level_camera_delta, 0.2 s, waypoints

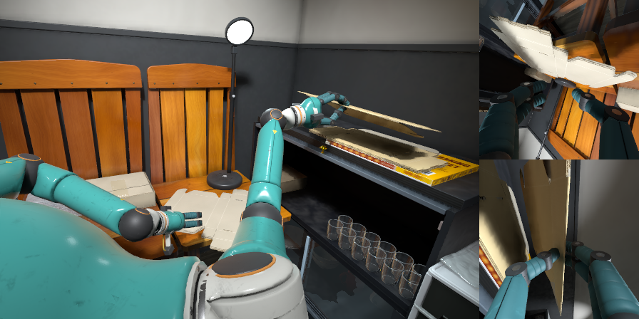R 317 135 812, 92 -16 35, -14 -99 -9, 0, tips 0 -7 143, 12 8 145, -12 8 146. L -132 484 692, 34 49 81, -93 29 22, 39, tips 0 28 145, 12 -27 146, -12 -28 146. Base. Camera 626, 2 37 93, 100 -5 0

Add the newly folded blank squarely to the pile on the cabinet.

R523502504500510501500t500515492i500486493m500486493 L507500505494503501501t500500500i500500500m500500500
